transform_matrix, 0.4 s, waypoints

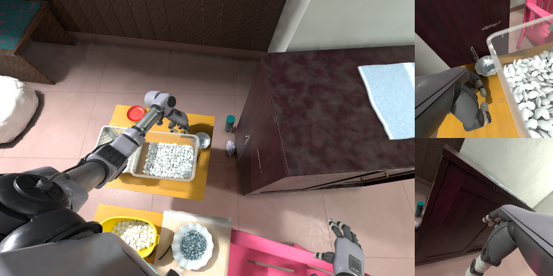R 373 -315 221, 23 7 -97, 97 9 24, 96, tips 15 -12 123, 26 105 124, 5 106 125, -16 106 122, -40 102 103. L 407 373 31, -34 -5 -94, -68 70 21, 3, tips 15 -33 108, 22 -58 109, 5 -43 74, -11 -40 66, -27 -38 59. Base. Head 38 69. Camera 204 35 905, 29 22 -93, 62 -79 0
right matrix: -0.101 0.968 0.231 0.373 0.994 0.088 0.066 -0.315 0.044 0.236 -0.971 0.221; gripper: 0.096; thumb: 0.015 -0.012 0.123; index: 0.026 0.105 0.124; middle: 0.005 0.106 0.125; ring: -0.016 0.106 0.122; little: -0.040 0.102 0.103
left matrix: -0.647 -0.684 -0.337 0.407 -0.714 0.699 -0.046 0.373 0.267 0.210 -0.940 0.031; gripper: 0.003; thumb: 0.015 -0.033 0.108; index: 0.022 -0.058 0.109; middle: 0.005 -0.043 0.074; ring: -0.011 -0.040 0.066; little: -0.027 -0.038 0.059
base: 0.000 0.000 0.000
head: 0.666 1.200

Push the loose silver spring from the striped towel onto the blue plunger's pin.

left matrix: -0.616 -0.699 -0.363 0.393 -0.703 0.696 -0.147 0.361 0.355 0.165 -0.920 0.019; gripper: 0.002; index: 0.022 -0.059 0.110; middle: 0.005 -0.043 0.075; little: -0.027 -0.038 0.060
